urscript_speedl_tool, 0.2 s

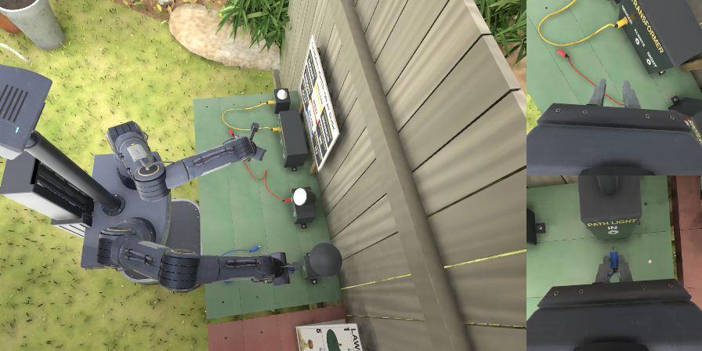R 162 1264 139, 50 86 7, 14 0 -99, 14. L 21 1161 601, 22 87 44, 89 0 -45, 30. Base. Camera 1315, 4 92 39, 100 -5 0

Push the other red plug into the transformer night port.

speedl(in_tool([0.000, 0.000, 0.000, 0.00, 0.00, 0.00]), a=5) # right
rq_move(255) # right
speedl(in_tool([0.074, -0.117, 0.037, 0.34, 0.00, -0.59]), a=5) # left
rq_move(186) # left
set_base([0.000, 0.000, 0.00])
